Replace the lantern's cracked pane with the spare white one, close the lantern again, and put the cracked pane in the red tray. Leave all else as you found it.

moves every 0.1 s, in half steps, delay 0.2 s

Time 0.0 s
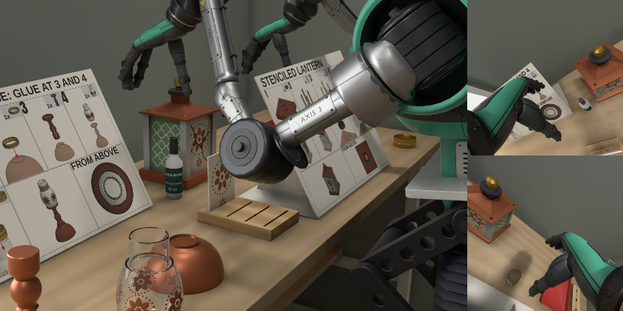C518 R523578659500600500412500547096t515488623i521606624m504606625r487607622l472604602e610583641 L467571576500600500588500453096t515512623i521394624m504394625r487393622l472396602e512582509

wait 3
R500502500e508492494 L500502500e508494494
Re512486490 Le512488490
Re515480487 Le514482486
Re515480487 Le516484484
Re518476487 Le518480485
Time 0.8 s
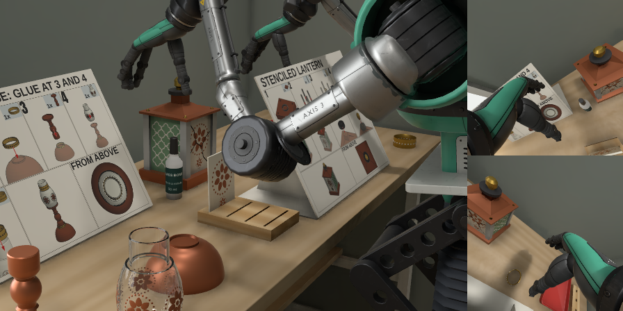C518 R523578659500600500412500547096t515488623i521606624m504606625r487607622l472604602e611582640 L467570576500600500588500453096t515512623i521394624m504394625r487393622l472396602e513581508

Re518472485 Le520476483
Re520470483 L500502500e521474482
Re520468483 Le522472479
Re520466483 Le520470480
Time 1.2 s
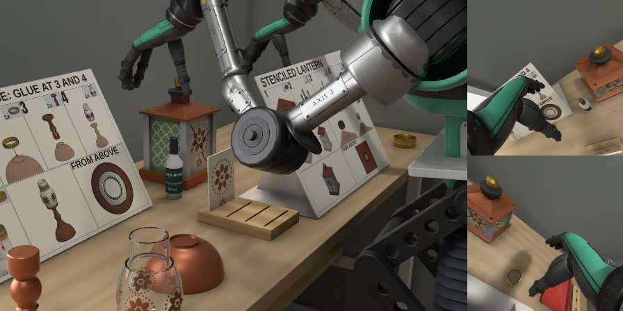C518 R523578659500600500412500547096t515488623i521606624m504606625r487607622l472604602e615577638 L467571576500600500588500453096t515512623i521394624m504394625r487393622l472396602e516577505

Re519466482 Le521468482
Re517466483 Le521468482
Re517464483 Le520468483
Re516464484 Le518468485
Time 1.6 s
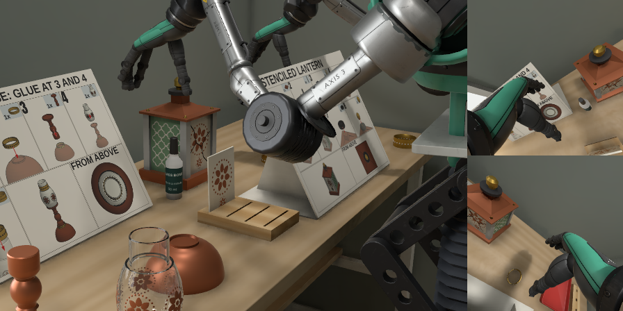C518 R523578659500600500412500547096t515488623i521606624m504606625r487607622l472604602e618570634 L467571576500600500588500453096t515512623i521394624m504394625r487393622l472396602e520570502

Re514464486 Le520466486
Re513464484 Le518466487
Re513464484 L500498500e518464487
Re510468487 Le514468488
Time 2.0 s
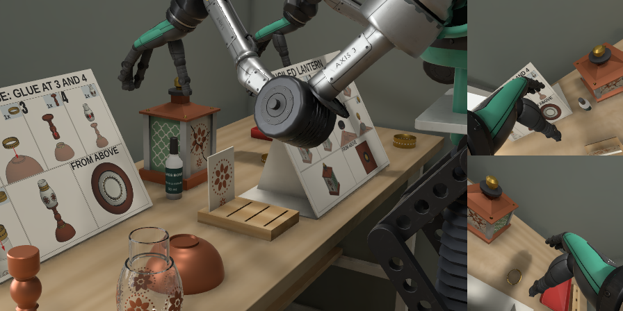C518 R523579659500600500412500547096t515488623i521606624m504606625r487607622l472604602e621563631 L467571576500600500588500453096t515512623i521394624m504394625r487393622l472396602e524564499

R500498500e508472491 Le512474490
Re506480492 Le509482492
Re505484493 L500498500e506484495
hold
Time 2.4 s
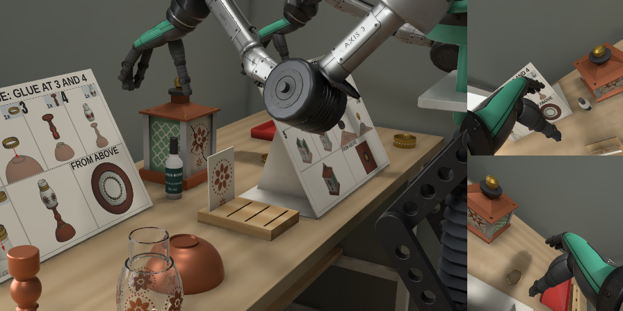C518 R523578659500600500412500547096t515488623i521606624m504606625r487607622l472604602e623556629 L468571576500600500588500453096t515512623i521394624m504394625r487393622l472396602e527557497

Re503492497 Le503492497
R502498499
hold
hold
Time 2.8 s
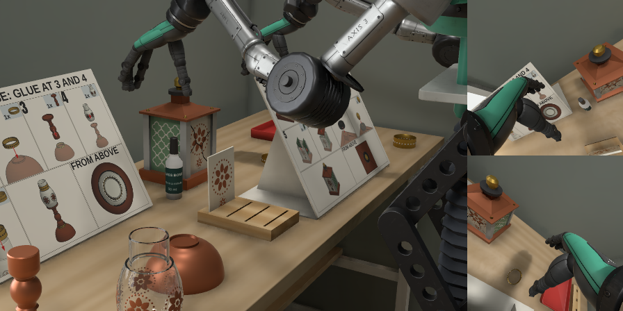C518 R523579659500600500412500547096t515488623i521606624m504606625r487607622l472604602e624554628 L467571576500600500588500453096t515512623i521394624m504394625r487393622l472396602e528555496

hold
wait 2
Li499500500m500510500r500504501
Li497500500m500534493r500524499l501512505
Li495500500m501554471r501557481l504543504
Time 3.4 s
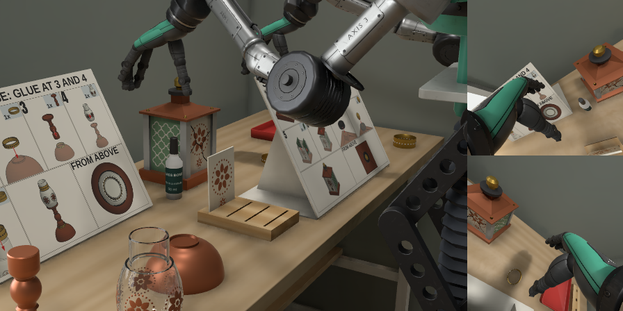C518 R523578658500600500412500547096t515488623i521606624m504606625r487607622l472604602e624553628 L467571576500600500588500453096t515512623i521394624m504394625r487393622l472396602e528554496

Li495500500m502547457r502558455l507562480
Lm502524463r503535451l505547456
Lm501507482r501509470l502519459
Lm500502493
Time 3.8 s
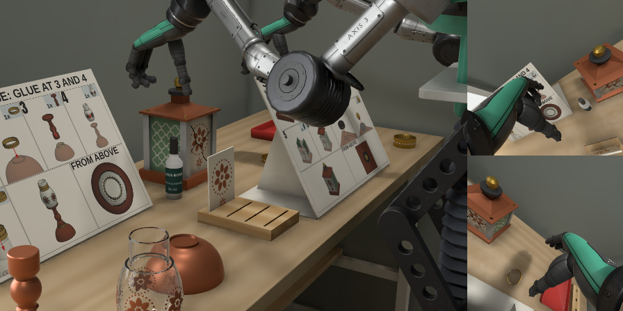C518 R524578658500600500412500547096t515488623i521606624m504606625r487607622l472604602e624553628 L467571576500600500588500453075t515512623i516395624m505450596r489451600l476443603e528554496

Lm500500495r500500498l500499493
Lr500499496l500499497
Ll501500498
Lr500500498l501500499
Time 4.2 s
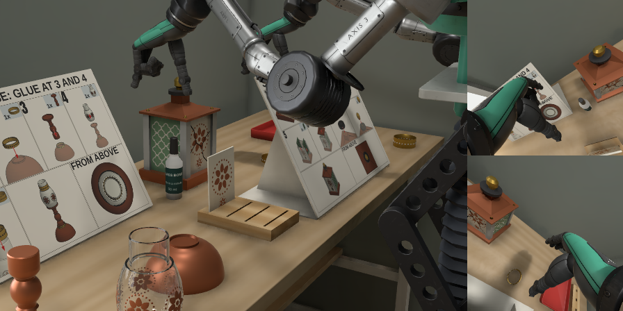C518 R524578658500600500412500547096t515488623i521606624m504606625r487607622l472604602e624553628 L467571576500600500588500453072t515512623i515395624m506457576r490461570l478462562e528554496

Lr500500499
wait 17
Li502500500m500500504
Li504500500m499498520
Li507499500m499478541
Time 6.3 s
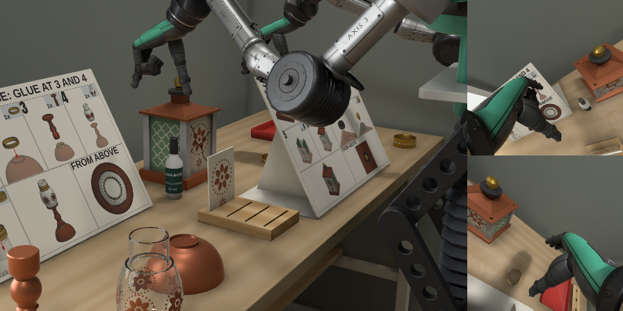C518 R524578658500600500412500547096t515488623i521606624m504606625r487607622l472604602e624553628 L467571576500600500588500453072t515512623i515395624m506456574r490460566l479461560e528554496

Li507499500m500445543
Lm501448526
Lm501466508
Lm501484500
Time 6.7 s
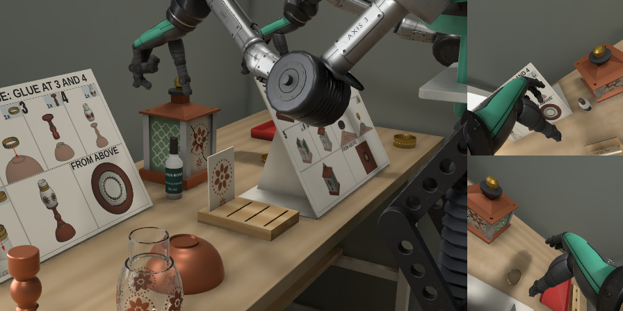C518 R524578658500600500412500547096t515488623i521606624m504606625r487607622l472604602e624553628 L467571576500600500588500453091t515512623i523394624m505419624r490460566l479461560e528554496

hold
L500498500t500498501i500508502m500502499
L502496512t500492502i500510502m500511500
L503494526500502500500t500488501m500512500e488488510
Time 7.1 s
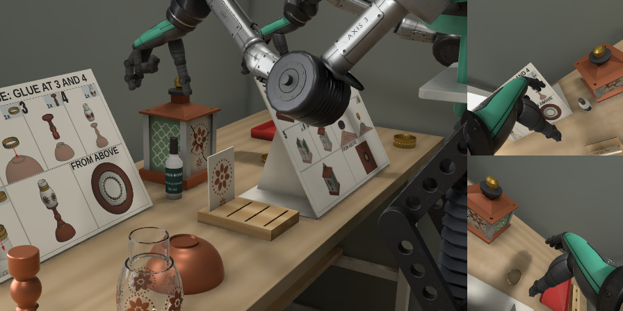C518 R524578658500600500412500547096t515488623i521606624m504606625r487607622l472604602e624553628 L467571576500600500588500453096t515512623i524394624m506395625r490460566l479461560e528554496

L506494542t500494501i500505500m500505500e473474515
L507494555500502500500t500498500i500504500m500503500e465464517
L507494564500504500500e464456528
L507494570t500500499
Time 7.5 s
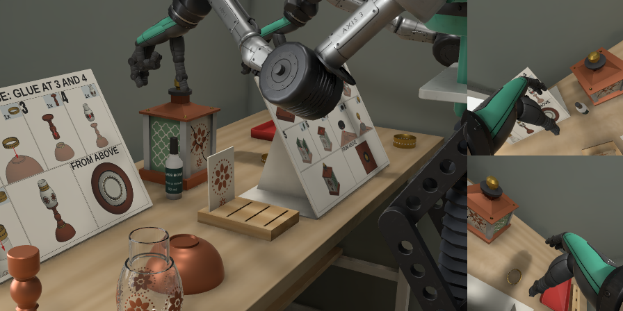C518 R524578658500600500412500547096t515488623i521606624m504606625r487607622l472604602e624553628 L469570584500600500588500452081t515502626i524406626m506406625r490460566l479461560e524550499

L508494572500504500500t500497500e491468552
L512496573503504500500t500496500
L511498572501504502500t500498500i500501500m500502500l500500499
L512502571501504502500t500492501i499505500m500505500r500500498l500499498
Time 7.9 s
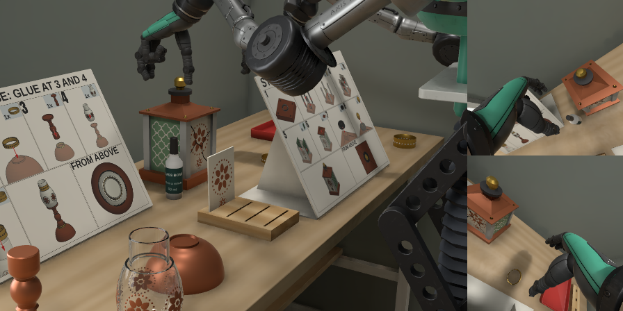C518 R523578658500600500412500547096t515488623i521606624m504606625r487607622l472604602e624553628 L470569596500600499586499450079t515501625i524407626m506408625r490460566l479461560e521544506

L512506571500504500500t500501500i500499500m500501500r501500500l500499500e501460554
L514510572t500494500i500502500m500502500r500500499l501500500e494448549
L510510568501504502500t500503499i500498500m500497500r500500501l500500501e495444546
L510512562t500502499e503448547
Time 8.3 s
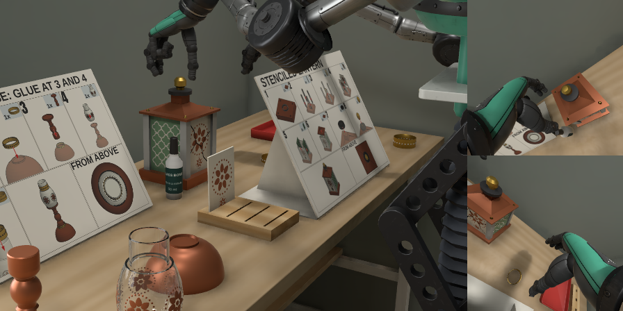C518 R524578658500600500412500547096t515488623i521606624m504606625r487607622l472604602e624553628 L472570611500600499585499447073t515497625i524409626m506410625r490460566l479460559e522538518

R500500500 L509510548
L507506533e510472531
L504504517
hold
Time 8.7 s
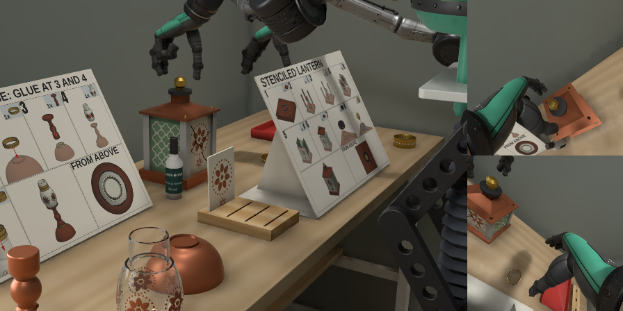C518 R523578659500600500412500547096t515488623i521606624m504606625r487607622l472604602e624553628 L474572622500600499584500446076t515498624i523408626m506408625r490460566l478461560e522527527

L500500500
hold
hold
L500504500t500495500i500503500m500505500
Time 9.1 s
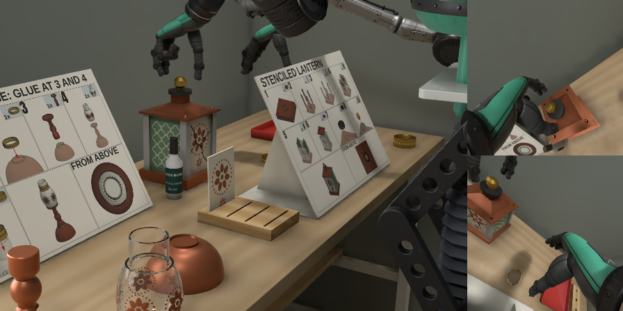C518 R523578659500600500412500547096t515488623i521606624m504606625r487607622l472604602e624553628 L474573624500600500584500446076t515498624i523408626m506408625r490460566l478461560e523525530

L500508500500502500500e496498498
L502516499i500503500
L499520498t500498500i500499500m500501500e496498498
L502526499t500494501i500501500m500503500r500500499l501500499
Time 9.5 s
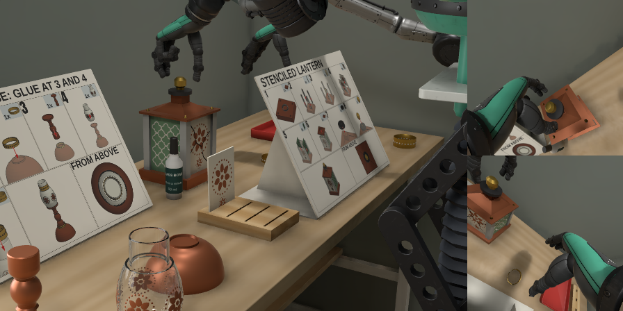C518 R524578659500600500412500547096t515488623i521606624m504606625r487607622l472604602e624553628 L474574624500600500584500445068t515494624i523410626m506412625r490460566l478461560e523525529

L500524500t499500500i500502500m500500499r499500500l501500500
L502526499t500502500m500499500r500500501e501498502
L500524500r500500501
L499518498t500501500
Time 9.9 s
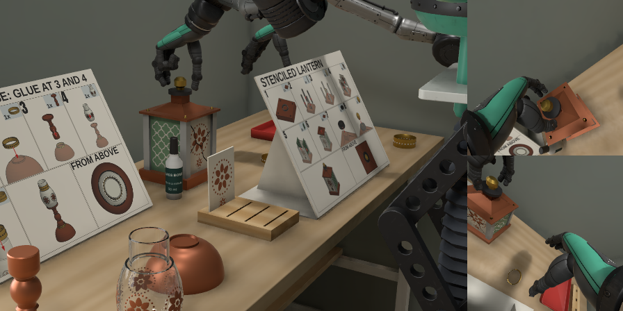C518 R523578659500600500412500547096t515488623i521606624m504606625r487607622l472604602e624554628 L474579624500600500584500445064t515492625i523412626m506414625r490460566l479461559e523525529

L500514500e498498501
hold
hold
hold
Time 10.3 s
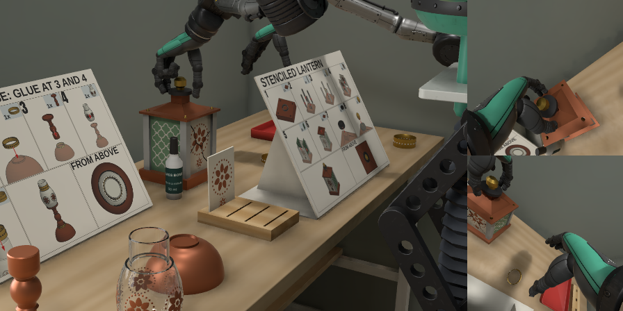C518 R523578659500600500412500547096t515488623i521606624m504606625r487607622l472604602e624553628 L474583624500600500584500445066t515494624i523412626m506412625r490460567l479461560e523525530

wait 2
Lt500495500i500503500m500505500
hold
Li500503500m500505500
Lt500496500i500503500m500505500
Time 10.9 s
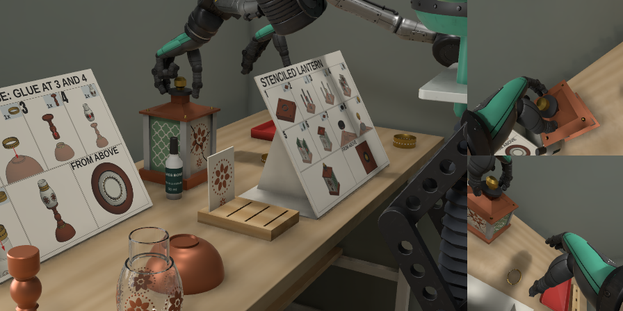C518 R523578659500600500412500547096t515488623i521606624m504606625r487607622l472604602e624553628 L474583624500600500584500445064t515493624i523413626m506414625r490460567l479461560e523524530

Lt500496500i500504500m500505500
Lt500496500i500504500m500505500
Lt500496500i500504500m500505500
Lt500496500i500505500m500505500
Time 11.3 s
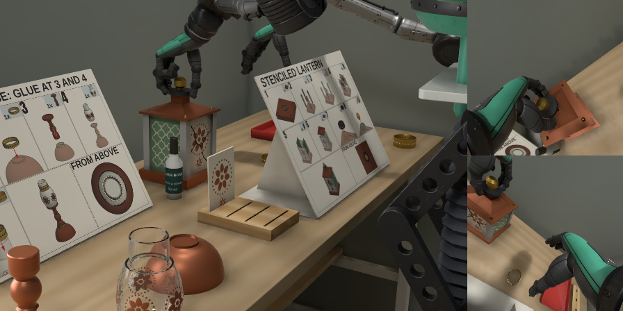C518 R523578659500600500412500547096t515488623i521606624m504606625r487607622l472604602e624553628 L474583624500600500584500445053t515487624i523418626m506421626r490460567l479461560e523524530

Lt500501500i500505500m500500499
Li500506500
Lt500495499i500502499m500504499r500500499
Lt501483498i500506499m500509499r500500497l500500498
